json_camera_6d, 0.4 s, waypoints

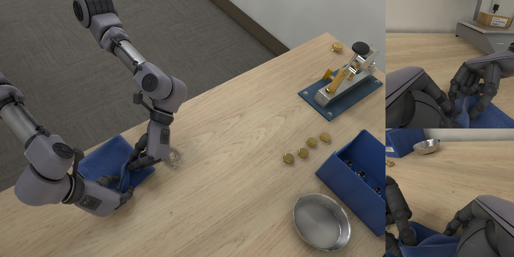R -189 153 772, 21 -9 97, 76 65 -10, 16, tips 15 24 125, 22 67 126, 5 44 74, -11 40 66, -27 37 59. L -164 96 781, -70 58 41, -40 -80 44, 0, tips 13 -40 126, 21 -53 126, 5 -45 63, -12 -43 56, -28 -40 51. Base. Camera 757, 10 -57 -82
{"right": {"position": [-0.189, 0.153, 0.772], "rotation": [0.620, -0.759, -0.200, 0.757, 0.646, -0.103], "gripper": 0.016, "thumb": [0.015, 0.024, 0.125], "index": [0.022, 0.067, 0.126], "middle": [0.005, 0.044, 0.074], "ring": [-0.011, 0.040, 0.066], "little": [-0.027, 0.037, 0.059]}, "left": {"position": [-0.164, 0.096, 0.781], "rotation": [-0.587, -0.148, -0.796, -0.398, -0.803, 0.444], "gripper": 0.000, "thumb": [0.013, -0.040, 0.126], "index": [0.021, -0.053, 0.126], "middle": [0.005, -0.045, 0.063], "ring": [-0.012, -0.043, 0.056], "little": [-0.028, -0.040, 0.051]}, "base": [0.000, 0.000, 0.000]}

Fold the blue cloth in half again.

{"right": {"position": [-0.193, 0.148, 0.772], "rotation": [0.623, -0.756, -0.200, 0.755, 0.648, -0.098], "gripper": 0.004, "thumb": [0.015, 0.032, 0.125], "index": [0.022, 0.058, 0.126], "middle": [0.005, 0.044, 0.074], "ring": [-0.011, 0.040, 0.066], "little": [-0.027, 0.037, 0.059]}, "left": {"position": [-0.164, 0.095, 0.782], "rotation": [-0.587, -0.148, -0.796, -0.398, -0.803, 0.443], "gripper": 0.000, "thumb": [0.016, -0.057, 0.120], "index": [0.019, -0.036, 0.120], "middle": [0.005, -0.045, 0.063], "ring": [-0.012, -0.043, 0.056], "little": [-0.027, -0.040, 0.051]}, "base": [0.000, 0.000, 0.001]}
